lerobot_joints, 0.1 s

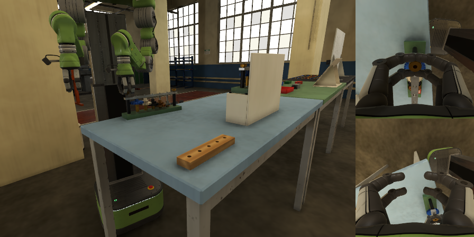R joints 12 -34 84 66 115 154 -70, 422 -268 1021, 0 1 -100, -99 12 0, 35, tips 18 -26 130, 18 25 131, -18 25 131, -18 -25 131. L joints -40 -16 52 81 110 160 153, 364 -42 979, 0 0 -100, -100 -6 0, 0, tips 19 6 130, 18 -4 130, -18 -5 130, -18 6 130. Torso joints 812. Base. Camera 1320 -308 1118, -83 48 -27, 51 86 -3
{"right_j1.pos": 11.8, "right_j2.pos": -34.2, "right_j3.pos": 83.6, "right_j4.pos": 65.6, "right_j5.pos": 115.2, "right_j6.pos": 154.0, "right_j7.pos": -70.0, "right_grip.pos": 28, "right_thumb_x.pos": 18.0, "right_thumb_y.pos": -25.6, "right_thumb_z.pos": 130.2, "right_index_x.pos": 18.4, "right_index_y.pos": 25.4, "right_index_z.pos": 130.6, "right_middle_x.pos": -18.4, "right_middle_y.pos": 25.4, "right_middle_z.pos": 130.7, "right_ring_x.pos": -18.4, "right_ring_y.pos": -25.2, "right_ring_z.pos": 130.8, "left_j1.pos": -40.0, "left_j2.pos": -16.2, "left_j3.pos": 52.3, "left_j4.pos": 81.3, "left_j5.pos": 109.6, "left_j6.pos": 160.0, "left_j7.pos": 153.1, "left_grip.pos": 0, "left_thumb_x.pos": 18.7, "left_thumb_y.pos": 6.3, "left_thumb_z.pos": 130.2, "left_index_x.pos": 18.4, "left_index_y.pos": -4.5, "left_index_z.pos": 130.1, "left_middle_x.pos": -18.4, "left_middle_y.pos": -5.4, "left_middle_z.pos": 130.4, "left_ring_x.pos": -18.4, "left_ring_y.pos": 6.0, "left_ring_z.pos": 130.2, "t1.pos": 812.2, "forward.pos": 0.0, "left.pos": 0.0, "turn_left.pos": 0.0}

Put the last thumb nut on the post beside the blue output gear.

{"right_j1.pos": 11.8, "right_j2.pos": -34.2, "right_j3.pos": 83.6, "right_j4.pos": 65.6, "right_j5.pos": 115.2, "right_j6.pos": 154.0, "right_j7.pos": -70.0, "right_grip.pos": 28, "right_thumb_x.pos": 18.0, "right_thumb_y.pos": -25.6, "right_thumb_z.pos": 130.2, "right_index_x.pos": 18.4, "right_index_y.pos": 25.0, "right_index_z.pos": 130.4, "right_middle_x.pos": -18.4, "right_middle_y.pos": 25.5, "right_middle_z.pos": 130.7, "right_ring_x.pos": -18.4, "right_ring_y.pos": -25.3, "right_ring_z.pos": 130.7, "left_j1.pos": -40.1, "left_j2.pos": -16.1, "left_j3.pos": 51.4, "left_j4.pos": 82.0, "left_j5.pos": 110.0, "left_j6.pos": 159.5, "left_j7.pos": 153.6, "left_grip.pos": 0, "left_thumb_x.pos": 18.6, "left_thumb_y.pos": 0.0, "left_thumb_z.pos": 126.4, "left_index_x.pos": 18.4, "left_index_y.pos": 5.6, "left_index_z.pos": 124.3, "left_middle_x.pos": -18.4, "left_middle_y.pos": 5.5, "left_middle_z.pos": 124.1, "left_ring_x.pos": -18.4, "left_ring_y.pos": -5.1, "left_ring_z.pos": 124.1, "t1.pos": 812.2, "forward.pos": 0.0, "left.pos": 0.1, "turn_left.pos": 0.0}
